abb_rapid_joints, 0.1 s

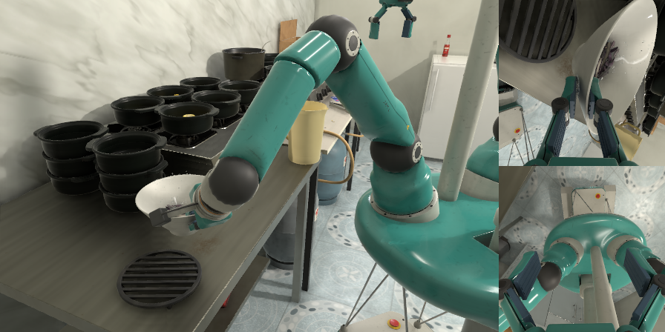R joints -59 25 64 -11 108 57, 299 56 463, 0 0 -100, 0 -100 0, 96. L joints 112 19 96 57 72 -45, 68 665 165, 71 13 -69, 69 8 72, 12. Torso joints 510. Camera -548 777 566, 85 -32 -42, -35 -94 0
T_ROB_R: MoveAbsJ [-58.5,24.8,63.9,-10.8,108.3,56.6], vmax, fine, tool0;
T_ROB_R: g_MoveTo 96.0;
T_ROB_L: MoveAbsJ [112.3,18.9,95.6,56.7,72.2,-45.3], vmax, fine, tool0;
T_ROB_L: g_MoveTo 11.5;
Set_torso [509.9];

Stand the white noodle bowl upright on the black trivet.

T_ROB_R: MoveAbsJ [-58.5,24.7,64.1,-10.8,108.2,56.6], vmax, fine, tool0;
T_ROB_L: MoveAbsJ [113.4,22.4,92.4,58.6,72.3,-44.9], vmax, fine, tool0;
T_ROB_L: g_MoveTo 0.1;
